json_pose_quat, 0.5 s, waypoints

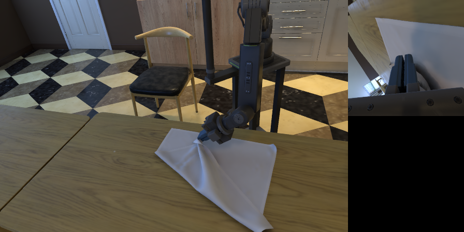R 193 -393 798, -58 -50 -64, 46 45 -77, 2. Camera 837 -701 1415, -77 25 -58, 40 90 -14
{"arm": {"position": [0.193, -0.393, 0.798], "rotation": [0.184, -0.359, -0.831, 0.383], "gripper": 0.002}}

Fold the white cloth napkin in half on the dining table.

{"arm": {"position": [0.124, -0.406, 0.794], "rotation": [0.197, -0.385, -0.820, 0.376], "gripper": 0.004}}
